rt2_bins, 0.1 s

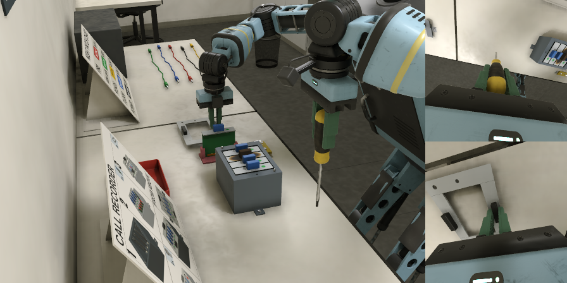R 467 -354 28, 0 0 -100, -100 -1 0, 11. L 436 313 312, -1 0 -100, 1 -100 0, 29. Base. Camera 794 965 702, -20 -85 -48, -97 25 -4

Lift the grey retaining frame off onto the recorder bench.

0 128 128 127 128 128 128 255 128 128 128 128 128 128 255 128 128 128
